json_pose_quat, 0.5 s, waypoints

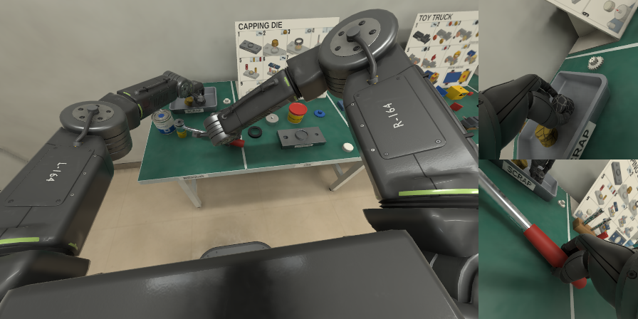R 514 -21 13, 0 0 -100, 93 -35 0, 0, tips 12 33 102, 19 47 104, 5 44 104, -9 36 47, -18 35 42. L 768 83 31, 24 0 -97, -88 42 -22, 17, tips 14 -20 104, 13 -61 105, 5 -38 53, -8 -36 47, -18 -35 43. Base. Camera 125 -9 494, 54 -7 -84, -13 -99 0
{"right": {"position": [0.514, -0.021, 0.013], "rotation": [0.000, -0.823, -0.568, 0.000], "gripper": 0.000, "thumb": [0.012, 0.033, 0.102], "index": [0.019, 0.047, 0.104], "middle": [0.005, 0.044, 0.104], "ring": [-0.009, 0.036, 0.047], "little": [-0.018, 0.035, 0.042]}, "left": {"position": [0.768, 0.083, 0.031], "rotation": [0.103, -0.534, 0.837, -0.064], "gripper": 0.017, "thumb": [0.014, -0.020, 0.104], "index": [0.013, -0.061, 0.105], "middle": [0.005, -0.038, 0.053], "ring": [-0.008, -0.036, 0.047], "little": [-0.018, -0.035, 0.043]}, "base": [0.000, 0.000, 0.000]}

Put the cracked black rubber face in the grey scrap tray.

{"right": {"position": [0.514, -0.021, 0.014], "rotation": [0.001, -0.823, -0.567, -0.001], "gripper": 0.001, "thumb": [0.012, 0.032, 0.102], "index": [0.019, 0.048, 0.104], "middle": [0.005, 0.045, 0.104], "ring": [-0.009, 0.036, 0.046]}, "left": {"position": [0.767, 0.083, 0.029], "gripper": 0.016, "thumb": [0.013, -0.021, 0.104], "index": [0.013, -0.060, 0.105], "ring": [-0.008, -0.035, 0.048]}}
